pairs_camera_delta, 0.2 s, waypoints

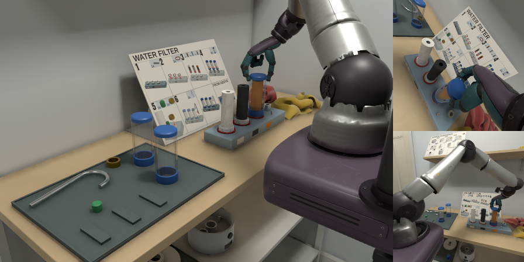R 207 -181 1205, 0 92 39, -99 -6 15, 49, tips 15 14 125, 24 78 125, 6 78 125, -10 40 62, -21 40 56. Base. Camera 484, 0 -92 -39

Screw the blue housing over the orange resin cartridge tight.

position x=+0 y=-1 z=-1 rotation rx=-0.2 ry=+33.1 rz=+14.1 grip=-15 thumb thumb_x=+4 thumb_y=+36 thumb_z=-10 index index_x=-2 index_y=-19 index_z=-4 middle middle_x=+0 middle_y=-18 middle_z=-6 ring ring_x=+0 ring_y=+0 ring_z=-3 little little_x=+0 little_y=+1 little_z=-2 | base forward=+0 left=+0 turn_left=+0.0
